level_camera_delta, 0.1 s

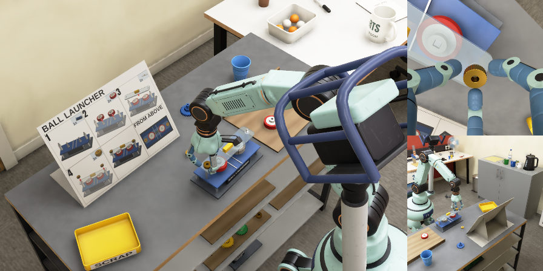R -11 1247 999, 0 100 -1, -60 -1 -80, 34, tips 0 -25 146, 22 12 146, -22 13 146. Base. Camera 1367, -1 75 67, 100 2 0

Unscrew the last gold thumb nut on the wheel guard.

R500500500500560499499t500501500i500500500m500499500 B500500500
